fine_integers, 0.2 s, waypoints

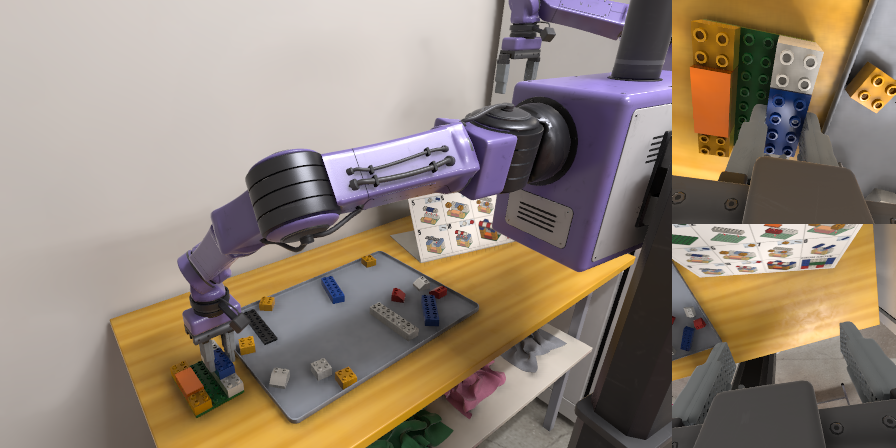R 493 -282 474, 0 0 -100, 0 -100 0, 94. L 347 605 49, 1 1 -100, 17 -98 -1, 31. Base. Camera -330 700 640, 80 -42 -43, -47 -88 -2
49253,-28193,47414,-31388,6,-36,9400,34732,60450,4865,-31227,-2715,-88,3055,0,0,0

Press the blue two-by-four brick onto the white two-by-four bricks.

49528,-27778,47415,-31415,5,1,9400,34633,60495,4684,-31282,-2856,27,2082,88,1,1
